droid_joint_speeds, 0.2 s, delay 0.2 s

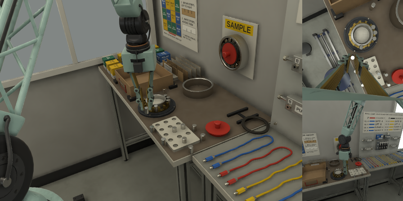R joints -45 40 116 0 24 -15, 510 488 82, 0 0 -100, 86 -50 0, 16. Torso joints 153. Camera 197 -420 646, 30 81 -50, 91 -40 -11

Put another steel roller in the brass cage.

[-0.01, 0.06, -0.14, 0.00, 0.08, 0.01, 0.95, 0.000]
